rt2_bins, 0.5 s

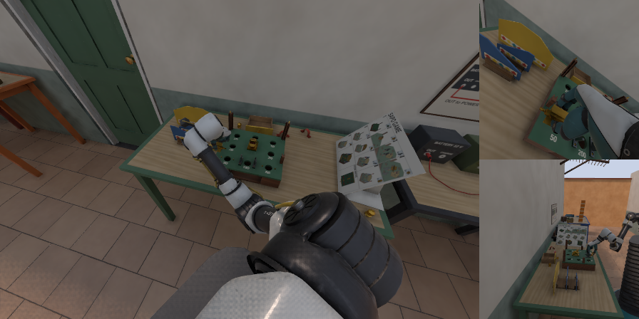R 506 -384 163, 9 1 -100, 50 -87 4, 10, tips 15 31 124, 24 57 125, 6 56 125, -10 43 56, -22 42 51. Base. Head -46 46. Camera 72 -61 665, 45 -50 -74, -72 -70 4

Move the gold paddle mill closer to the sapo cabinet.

0 189 175 104 130 129 132 255 127 127 129 128 127 128 128 128 128 128 128 128 128 128 128 128 128 128 128 128
